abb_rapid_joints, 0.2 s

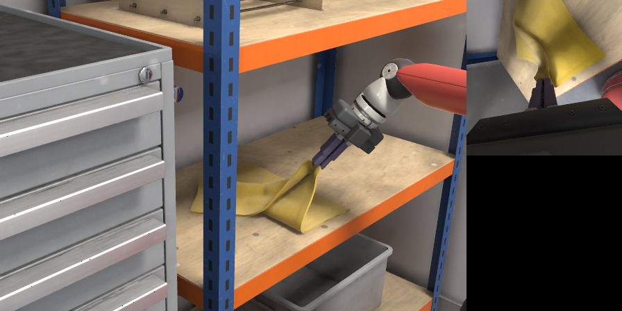R joints 7 -17 -3 110 31 63 18, 437 31 656, 48 38 -79, -44 -67 -60, 3. Torso joints 6. Camera -268 1048 1173, 63 -68 -38, -73 -69 2
MoveAbsJ [7.3,-16.8,-3.2,110.3,30.5,63.1,18.2], vmax, fine, tool0;
g_MoveTo 3.5;
Set_torso [5.9];

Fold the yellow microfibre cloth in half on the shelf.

MoveAbsJ [7.3,-16.9,-3.3,110.5,30.7,63.0,18.4], vmax, fine, tool0;
g_MoveTo 5.2;
